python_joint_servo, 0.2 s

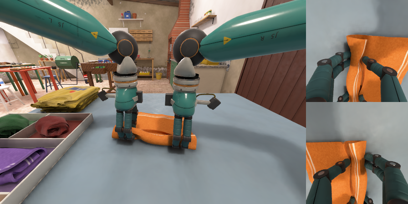R joints 82 40 -79 93 -98 79 80, 455 -77 24, -1 1 -100, -99 16 1, 32, tips 0 -24 144, 12 25 145, -12 25 145. L joints 94 37 -95 85 -86 68 56, 481 70 25, -2 0 -100, 99 -16 -2, 24, tips 0 21 146, 12 -21 147, -12 -20 147. Torso joints 481. Base. Head 0 24. Camera 201 0 250, 91 0 -41, 0 -100 0
right.servo_j([1.434, 0.700, -1.383, 1.627, -1.716, 1.376, 1.389])
right.gripper.move(0.032)
right.move_thumb(0.000, -0.024, 0.144)
right.move_index(0.012, 0.025, 0.145)
right.move_middle(-0.012, 0.025, 0.145)
left.servo_j([1.634, 0.653, -1.649, 1.484, -1.497, 1.192, 0.985])
left.gripper.move(0.024)
left.move_thumb(0.000, 0.021, 0.146)
left.move_index(0.012, -0.021, 0.147)
left.move_middle(-0.012, -0.020, 0.147)
torso.move(0.481)
base.move(0.000, 0.000, 0.000)
head.move(0.000, 0.422)

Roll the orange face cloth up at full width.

right.servo_j([1.434, 0.694, -1.378, 1.617, -1.690, 1.390, 1.379])
right.gripper.move(0.026)
right.move_thumb(0.000, -0.021, 0.144)
right.move_index(0.012, 0.022, 0.145)
right.move_middle(-0.012, 0.022, 0.145)
left.servo_j([1.632, 0.657, -1.647, 1.491, -1.485, 1.200, 0.981])
left.gripper.move(0.015)
left.move_thumb(0.000, 0.013, 0.143)
left.move_index(0.012, -0.016, 0.145)
left.move_middle(-0.012, -0.015, 0.145)
